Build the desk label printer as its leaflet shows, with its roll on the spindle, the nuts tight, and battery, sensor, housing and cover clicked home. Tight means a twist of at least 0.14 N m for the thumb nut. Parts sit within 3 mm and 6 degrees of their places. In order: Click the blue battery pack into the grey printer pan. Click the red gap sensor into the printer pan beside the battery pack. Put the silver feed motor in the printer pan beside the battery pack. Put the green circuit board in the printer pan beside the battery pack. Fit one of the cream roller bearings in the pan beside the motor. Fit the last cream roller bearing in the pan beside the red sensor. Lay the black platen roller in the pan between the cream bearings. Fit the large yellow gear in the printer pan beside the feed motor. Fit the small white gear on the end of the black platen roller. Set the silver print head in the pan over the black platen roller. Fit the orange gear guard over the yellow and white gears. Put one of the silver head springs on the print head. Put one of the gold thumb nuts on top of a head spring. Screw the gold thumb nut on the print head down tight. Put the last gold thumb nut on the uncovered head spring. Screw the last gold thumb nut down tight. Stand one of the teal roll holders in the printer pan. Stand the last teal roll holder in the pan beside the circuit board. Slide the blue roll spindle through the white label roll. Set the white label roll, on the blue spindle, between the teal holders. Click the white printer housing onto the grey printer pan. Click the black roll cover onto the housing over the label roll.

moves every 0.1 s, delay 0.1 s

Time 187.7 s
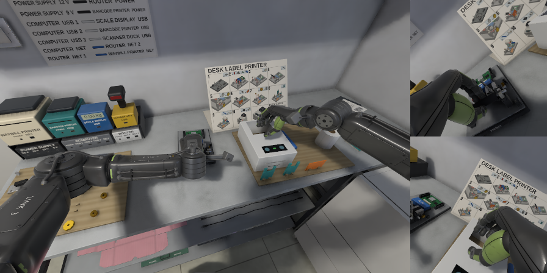C544 R554600368468593517468472591030t515524624i521569626m504569625r488570622l472572609e622569275 L493626360497593537510537408010t515466624i523441625m506441625r490457556l478458551e422582304 E500544

hold
L498500500
hold
L498502500
L498504500
L498506500
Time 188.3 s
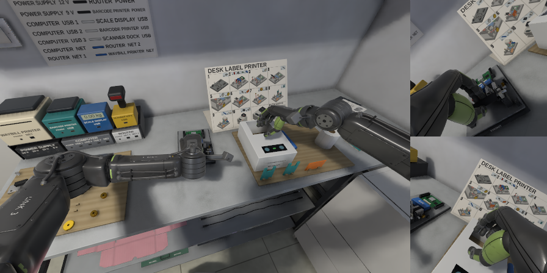C544 R554600368468593517468472591030t515524624i521569626m504569625r488570622l472572609e622569275 L493626360497593537510537408010t515466624i523441625m506441625r490457556l478458551e421582304 E500544

L499499500
hold
hold
hold
hold
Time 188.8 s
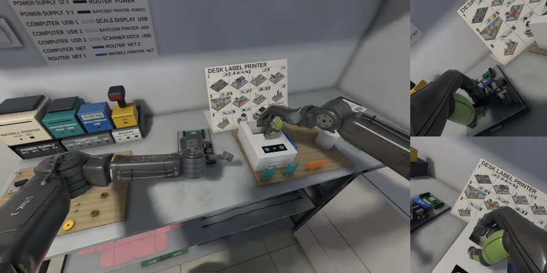C544 R554600368468593517468472591030t515524624i521569626m504569625r488570622l472572609e622569275 L493626360497593537510537408010t514466624i523441625m506441625r490457556l478458551e422582304 E500544

hold
L498500499
L498500499500499500500
L499499498500498500500t503482494
L499499498500498500500
